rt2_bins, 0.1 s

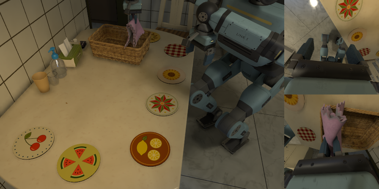R 594 -370 272, -6 0 -100, 83 -55 -5, 12. L 581 129 311, 0 0 -100, 0 -100 0, 94. Camera 1179 656 797, -39 -62 -68, -85 53 0

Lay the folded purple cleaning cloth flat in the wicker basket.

0 120 115 128 128 125 114 232 128 128 128 128 128 128 0
